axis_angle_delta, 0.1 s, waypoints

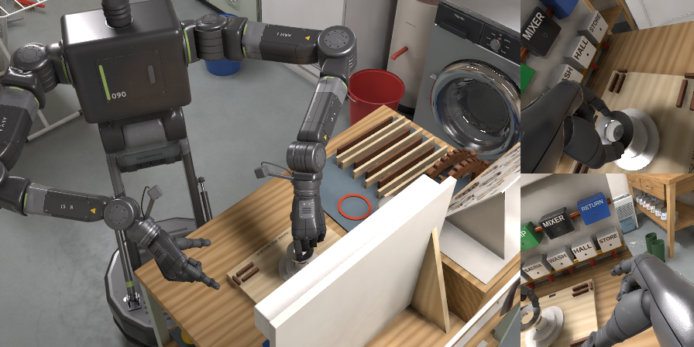R 555 82 1013, 4 82 -58, 100 -5 0, 72, tips 15 -12 123, 15 105 124, 6 44 74, -10 40 66, -22 39 60. L 534 297 964, -1 0 -100, -96 27 0, 27, tips 16 -18 125, 16 -76 126, 6 -45 63, -10 -43 56, -22 -42 51. Base. Camera 1331 5 2107, -67 17 -72, 27 96 -2

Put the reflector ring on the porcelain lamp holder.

right position: 0.0 0.0 0.0; rotation: 0.80 -0.54 0.26 0.1; gripper: 7.2; thumb: 0.0 0.0 0.0; index: 0.0 0.0 0.1; middle: 0.0 0.0 0.1; ring: 0.1 0.0 0.0; little: 0.0 -0.1 0.0
left position: 0.5 -0.2 -1.5; rotation: -0.03 -0.88 0.47 0.8; gripper: 1.2; thumb: 0.2 -2.8 -0.8; index: 0.3 2.8 -0.8; middle: 0.0 0.0 0.0; ring: 0.0 0.0 0.0; little: 0.1 0.2 0.1
base: 0.0 0.0 0.0
